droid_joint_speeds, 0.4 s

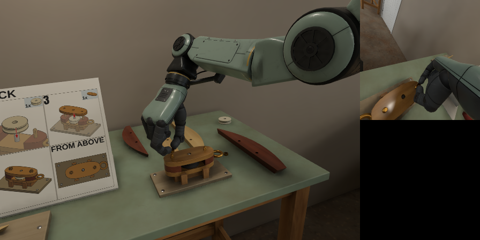R joints 34 47 46 36 -102 -101, 650 -249 90, 0 0 -100, 31 95 0, 0, tips 22 41 129, 24 68 131, 8 54 75, -13 51 67. Torso joints 726. Base. Camera 416 231 378, 36 -86 -36, -93 -36 -6

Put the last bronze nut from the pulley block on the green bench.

[0.00, 0.00, 0.04, 0.00, -0.04, 0.01, 1.00, 0.000, 0.000, 0.000, 0.000, 0.000, 0.000, 0.000, 0.000, 0.000, 0.000, 0.000, 0.000, 0.000, 0.000, 0.000, 0.000]
